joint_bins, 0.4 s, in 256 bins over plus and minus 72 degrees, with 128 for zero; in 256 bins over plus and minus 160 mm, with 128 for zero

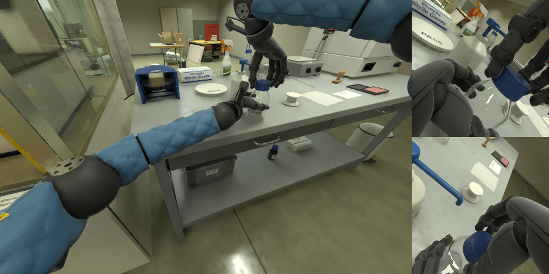R joints 147 34 -121 75 90 -112 112, 625 -373 136, 0 0 -100, 5 -100 0, 52, tips 16 12 124, 27 81 125, 6 81 125, -16 81 121. L joints 100 -22 -85 53 25 -24 141, 619 -371 67, -3 -97 -23, -100 3 0, 67, tips 17 -7 124, 28 -90 125, 6 -90 125, -16 -89 121. Torso joints 171. Camera 224 -31 282, 75 -27 -61, -34 -94 0

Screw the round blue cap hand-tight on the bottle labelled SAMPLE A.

131 127 129 125 127 127 124 149 128 126 128 128 130 128 128 130 128 128 130 128 128 128 128 128 128 128 128 176 128 130 128 128 128 128 128 127 128 128 128 128 128
